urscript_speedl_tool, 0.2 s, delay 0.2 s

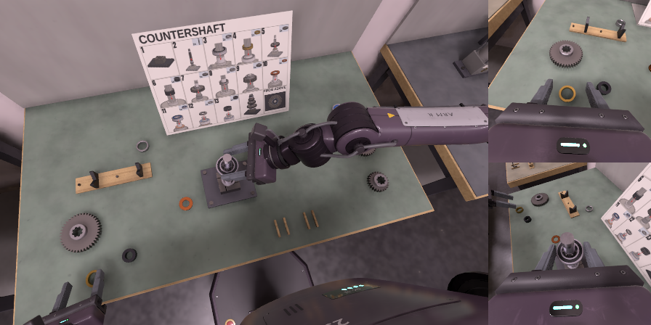R -12 552 200, -77 63 3, 5 1 100, 54. L -354 665 -65, -28 64 71, 93 0 37, 65. Base. Camera 1577, 4 94 35, 100 -5 0

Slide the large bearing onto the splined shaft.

speedl(in_tool([-0.053, -0.001, 0.046, 0.00, 0.00, 0.00]), a=5) # right
rq_move(153) # right
speedl(in_tool([0.000, 0.000, 0.000, 0.00, 0.00, 0.00]), a=5) # left
rq_move(103) # left
set_base([0.000, 0.000, 0.00])
